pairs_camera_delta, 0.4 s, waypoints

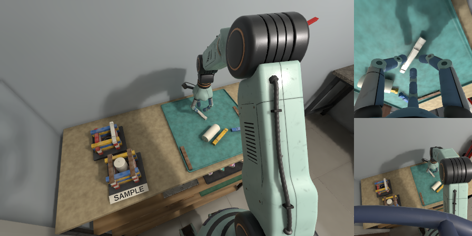R 118 -52 810, 0 63 78, 79 -47 39, 31, tips 0 -24 146, 20 12 147, -20 12 147. Base. Head -22 51. Camera 1533, 0 -63 -77

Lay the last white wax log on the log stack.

position x=+3 y=+14 z=+17 rotation rx=-0.1 ry=-0.3 rz=-0.3 grip=+3 thumb thumb_x=+0 thumb_y=-1 thumb_z=+0 index index_x=+2 index_y=+1 index_z=+0 middle middle_x=-2 middle_y=+0 middle_z=+0 | base forward=+0 left=+0 turn_left=+0.0 | head pan=+0.1 tilt=-0.1
